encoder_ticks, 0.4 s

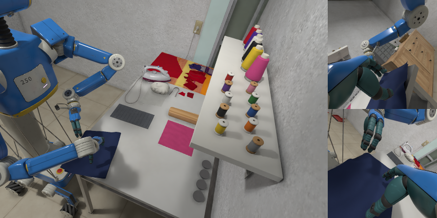R joints 27 29 -25 100 72 -89 -55, 480 -84 49, -1 -1 -100, -13 99 0, 96, tips 15 -11 123, 21 104 125, 4 104 125. L joints 70 39 -122 138 -38 -77 110, 342 -33 75, 40 -39 -83, -58 59 -56, 50, tips 15 -14 124, 21 -79 125, 4 -80 125. Torso joints 621. Base. Camera 843 -543 917, -10 73 -68, 94 29 16
2357,2380,1761,3186,2862,1031,1417,96,15,-11,123,21,104,125,4,104,125,2850,2495,658,3620,1619,1171,3305,50,15,-14,124,21,-79,125,4,-80,125,621,0,0,2048

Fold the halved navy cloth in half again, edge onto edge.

2366,2346,1725,3164,2836,1049,1413,96,15,-12,123,21,104,125,4,104,125,2706,2332,687,3495,1523,989,3272,50,15,-14,125,21,-79,125,4,-80,125,621,0,0,2048
